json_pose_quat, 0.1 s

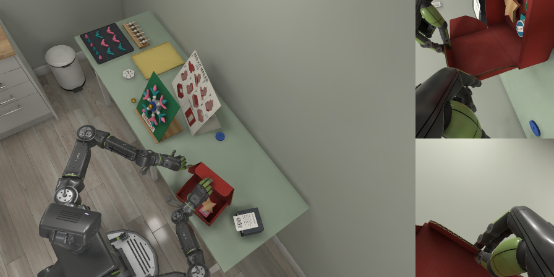R 620 -17 1075, 92 24 -31, 30 7 95, 0, tips 14 39 124, 23 51 125, 4 52 124, -10 43 56, -22 42 51. L 586 167 1029, 84 23 -50, -26 97 1, 73, tips 15 12 123, 15 -108 123, 6 -43 74, -10 -40 66, -21 -39 60. Base. Camera 224 -346 2444, 34 34 -88, 82 -57 10
{"right": {"position": [0.620, -0.017, 1.075], "rotation": [0.359, 0.496, 0.638, 0.467], "gripper": 0.000, "thumb": [0.014, 0.039, 0.124], "index": [0.023, 0.051, 0.125], "middle": [0.004, 0.052, 0.124], "ring": [-0.010, 0.043, 0.056], "little": [-0.022, 0.042, 0.051]}, "left": {"position": [0.586, 0.167, 1.029], "rotation": [0.495, -0.112, 0.859, 0.070], "gripper": 0.073, "thumb": [0.015, 0.012, 0.123], "index": [0.015, -0.108, 0.123], "middle": [0.006, -0.043, 0.074], "ring": [-0.010, -0.040, 0.066], "little": [-0.021, -0.039, 0.060]}, "base": [0.000, 0.000, 0.000]}

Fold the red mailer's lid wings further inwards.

{"right": {"position": [0.621, -0.017, 1.069], "rotation": [0.356, 0.499, 0.643, 0.458], "thumb": [0.019, 0.076, 0.103], "index": [0.018, 0.029, 0.113], "middle": [0.005, 0.038, 0.117], "ring": [-0.010, 0.043, 0.055], "little": [-0.021, 0.041, 0.052]}, "left": {"position": [0.587, 0.166, 1.029], "rotation": [0.495, -0.111, 0.859, 0.069], "gripper": 0.074, "index": [0.015, -0.111, 0.122], "middle": [0.006, -0.044, 0.074], "little": [-0.021, -0.039, 0.059]}}
